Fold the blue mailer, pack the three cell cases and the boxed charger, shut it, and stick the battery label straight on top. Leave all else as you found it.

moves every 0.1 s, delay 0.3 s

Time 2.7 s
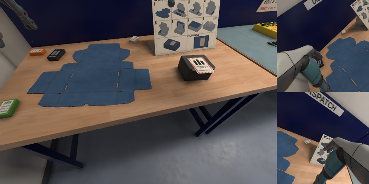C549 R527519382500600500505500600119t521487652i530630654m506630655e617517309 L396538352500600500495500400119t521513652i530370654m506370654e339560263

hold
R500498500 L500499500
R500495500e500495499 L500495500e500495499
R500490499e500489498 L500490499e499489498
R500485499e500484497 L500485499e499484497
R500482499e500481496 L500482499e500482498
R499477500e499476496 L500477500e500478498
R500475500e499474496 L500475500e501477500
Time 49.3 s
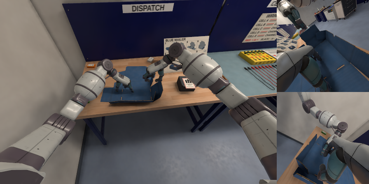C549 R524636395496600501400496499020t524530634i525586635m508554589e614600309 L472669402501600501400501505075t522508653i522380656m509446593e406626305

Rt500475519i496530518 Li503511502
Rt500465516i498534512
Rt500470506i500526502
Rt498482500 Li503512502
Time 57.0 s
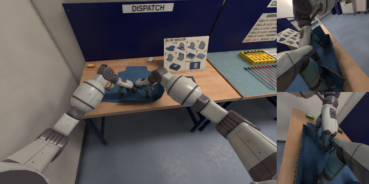C549 R504668396499600500414499550072t521494653i520619655m509554583e604617303 L477665391503600501405503469021t524470633i526413635m509446593e398634289

Rt500504501i501497501m500501500 L473477505499500499500
Rt500502501i501498501m500500502 L469483508500511499500
Rt500501500i501499500m500499504 L464492509500517499500e486484511
R502518498t500502500i501498500m500499505 L460497509500519498500
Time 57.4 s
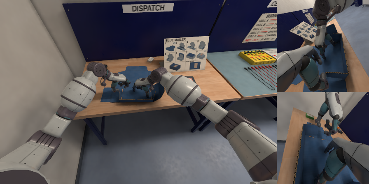C549 R504668396500600500413500550070t521497654i520619655m509555580e604616303 L465652394504600502413504450021t524471633i525413635m509446593e391631288

Rt500506501i501494501m500500502 L459500509499520498500
Rm500501498 L460501509499519499500
Rt501505501i502496501 L462505509500518499500
Rt501503500i502497501 L465514508500515499500
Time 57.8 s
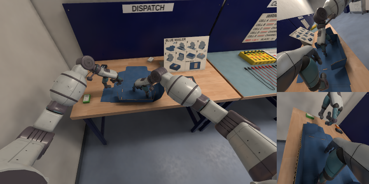C549 R504668396500600500413500550070t521496654i520619655m509554584e604616303 L451648396506600502404507472021t524471633i525413635m509446593e385624292

Ri502498501m500499501 L469525508499511499500
Rt500502500m500499502 L475538507499507500500
Rt500501500i501499500m500499503 L480549507
Rm500500504 L486543505
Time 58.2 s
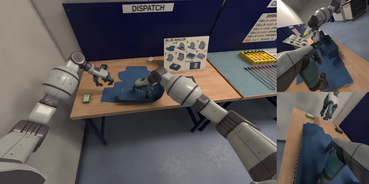C549 R504668396500600500413500550070t521497654i520619655m509555582e604616303 L435651399509600501400509495021t524471633i525413635m509446593e383619296

Ri501500500m500500504 L494524503
Rt500500501m500500503 L499506502
Rm500500503
hold
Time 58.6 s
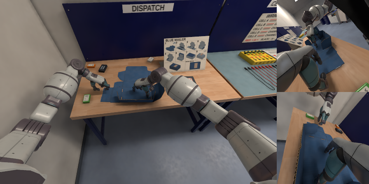C549 R504668395500600500413500550070t521496653i520619655m509554585e604616303 L428667400509600500400509500021t524471633i525413635m509446593e384620296

Rm500500502
Rt500503500i501497501m500500499
Rt501507500i502493501m500500496 L501503501
Rt501509501i502492502
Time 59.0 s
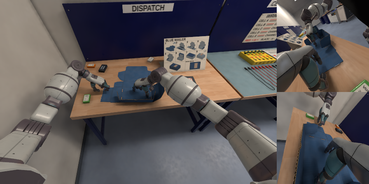C549 R504668396500600500413500550069t521497654i520619655m509554590e604616303 L428668400509600500400509500021t524471633i525413635m509446593e384621296

Rt501508501i502493501m500500496
Rt500506501i501495501m500500496 L500502502
Rt500504501i501497501m500500496
Rt500502501i501498501m500501498 L500503502
Rt500501500i501499500m500500502 L502508500
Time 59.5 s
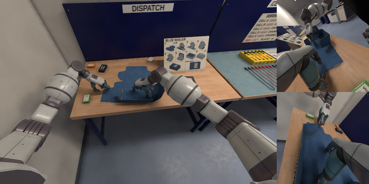C549 R504668396500600500413500550070t521497654i520619655m509554585e604616303 L428668400509600500400509500021t524471633i525413635m509446593e384621296

Rt500502500i501498500m500500504 L503515498
Rt501506500i502495501m500500503 L504517498
Ri502493502m500500498 L504513501
Rt501505501i502495501 L505507502
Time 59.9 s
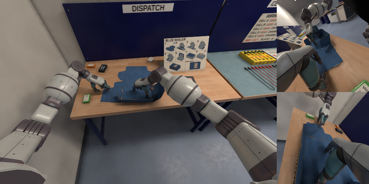C549 R504668396500600500413500550070t521497654i520619655m509555583e604616303 L428670400509600500400509500021t524471633i525413635m509446593e385622295

Rt500503501i501497501m500500497 L506504501
Rt500502501i501498501m500500501 L508504501i500499500
Rt500501500i501499500m500500502 L509504502
Rm500500504 L509504502
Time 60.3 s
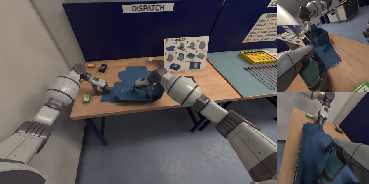C549 R504668396500600500413500550070t521496653i520619655m509555583e604616303 L430673399509600500400509499021t524471633i525414635m509446593e386623295

Rt501503501i502497501 L508503502
Ri502498501m500500501 L507501501500500498500t500499500
Rt501502501 L505499501500500496500
L504495501499500494500
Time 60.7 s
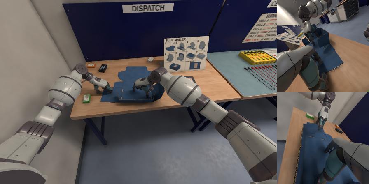C549 R504668396500600500413500550070t521496653i520619654m509554585e604616303 L433673399508600500400508499023t524472634i525413635m509446593e387623295

Rt501506501i502496501 L505490502499500493500i500501500
Rt501507501i502494501m500500497 L506485502500501491500t500495498i500502500
Rm500500496 L508484501500501489500t500491496i501505498m500500497
L510483501500500487500t501484494i502510496m500501496
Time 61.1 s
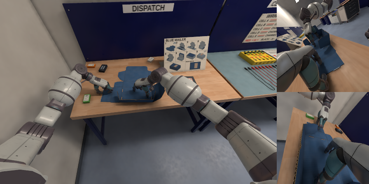C549 R504668396500600500413500550070t521496654i520618655m509555586e605617302 L434671399514599500401514499025t524474635i525413635m509446593e387624294

Ri501495501m500500497 L512484502499500487500t501481493i502512495
Rt500505501i501497501m500501498 L515487502499501487500t501486496i501505499m500500496
Rt501504501i502498501m500501500 L518490501499501487500t501493500i500498502m500500496
Rt501503500m500500502 L518494501499500488500t500497502i499499502m500500496
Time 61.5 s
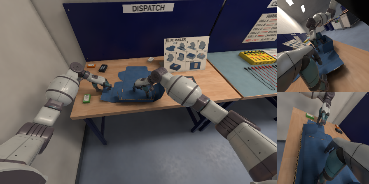C549 R504668396500600501413500550070t521496654i520618655m509555582e605617303 L436663399529596501404529499019t524472633i527420632m509446590e388624294

Rt501504501i502497501m500499503 L515497502499500489500t501498503i500501501m500500497
Rt500506501i501494501m500500501 L512504502t501496501i500505499m500499497
Rt500505501i501495501m500500499 L507510502t501496501i501505499
Ri502494501m500501498 L505514502500500502500t501496501i501506499m500499497
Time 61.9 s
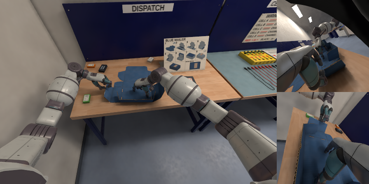C549 R504668396500600500413500550070t521497654i520619655m509555581e604616303 L441657399543590501410543500006t524461629i527422633m509446586e390626294

Rt501506501m500501498 L503517502500500507500t499507506i499497503m500500510
Rm500501498 L501517502499500511500t499507508i499499504
Rt501505500i502495501 L497512502499500513500t500505504i500499502m500500509
Rt501504500i502496501 L495507503500500514500t501491497i502509496m500500502
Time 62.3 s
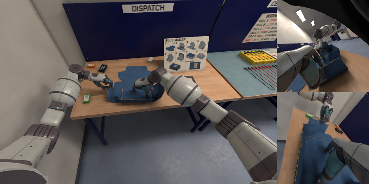C549 R504668396500600500413500550070t521497654i520619655m509555581e604616303 L444658400546589501411546500000t525450626i528428632m509445582e393628294

Rt500503500i501497501m500499501 L496509502499500513500t502486493i503514493m500500497
Rt501502501i502498501m500499503 L499508502499500508500t502484492i503515492m500500496
Rm500499504 Lt502486493i502513493m500500496
Rt501501500i502499500m500499505 Lm500500496
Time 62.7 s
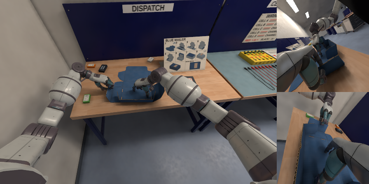C549 R504668396500600500414500550071t521496653i520619655m509556580e604616303 L442662400529596501404529500000t525454631i528431633m509446588e390625295

Ri501500500m500499504 Li500514493m500500496
Rt500502500i501498500 Lt501486493m500499497
Ri501499501m500500501
Rt501501501m500500501 Lm500499498
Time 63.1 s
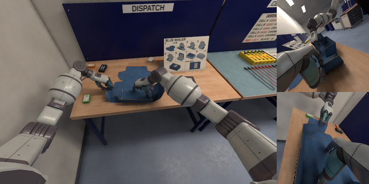C549 R504668396500600500413500550070t521496653i520619655m509554585e604616303 L441662400525597501403525499000t526451630i531432633m509446582e389625295

hold
Rt501500500i502500500m500500502 L501504503499500501500
Rt501502500i502498500 L506493503499500504500
Rt501506501i502495501m500501500 L514479503500500507500
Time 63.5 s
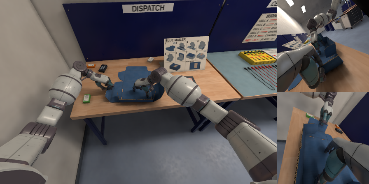C549 R504668396500600500413500550069t521497653i520619655m509554587e604616303 L442662399525597501403525500000t524451631i528432633m509445580e389625295

Rm500500496 L524470503500500510500t503484492i503516491m500499499
Rt500504501i501496501 L533470503500500512500
Rt500503501i501498501m500500496 L540477502499501512500
Rt500502500i501499500m500500499 L545483502499501512500
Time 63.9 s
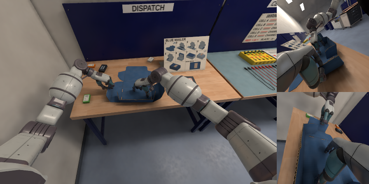C549 R504668395500600500413500550070t521496653i520619655m509554588e605616302 L445656399518598500402518499000t524452631i528432634m509445579e389623297

Rm500500501 L546492502499501511500t503483491i503517488
Rt501505501i502496501m500500502 L547498502500501510500
Rm500501500 L545505502499501509500
Rt501504501i502497501 L541509503499500508500t503486495i504516490
